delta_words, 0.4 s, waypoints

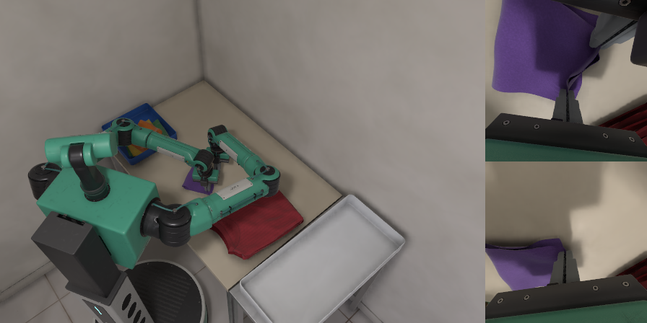R -121 1518 1121, -5 96 -29, 99 1 -15, 2. L -163 1521 1030, 1 100 0, 99 -1 -14, 2. Base. Camera 1543, 0 79 61, 100 0 0

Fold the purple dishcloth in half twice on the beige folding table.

R left 9 up 9 away 3 close 2 L left 8 up 9 away 2 close 1 B500500500
